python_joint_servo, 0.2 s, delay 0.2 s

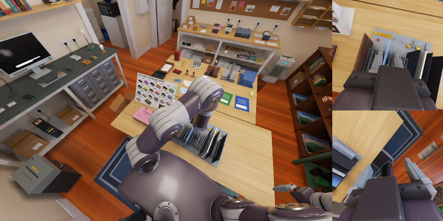R joints 50 11 19 122 0 28 -16, 255 -420 306, 1 -1 -100, -56 -83 0, 94. L joints -27 43 9 122 46 -32 -15, 477 73 220, 59 13 -80, 12 -99 -7, 30. Torso joints 905. Base. Head 33 54. Camera 4 38 918, 50 32 -81, 54 -84 0
right.servo_j([0.870, 0.191, 0.323, 2.131, 0.002, 0.484, -0.279])
right.gripper.move(0.094)
left.servo_j([-0.469, 0.742, 0.160, 2.126, 0.797, -0.567, -0.255])
left.gripper.move(0.030)
torso.move(0.905)
base.move(0.000, 0.000, 0.000)
head.move(0.573, 0.937)

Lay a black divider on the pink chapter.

right.servo_j([0.869, 0.190, 0.323, 2.132, 0.004, 0.485, -0.279])
left.servo_j([-0.763, 0.693, 0.147, 2.155, 1.009, -0.465, -0.183])
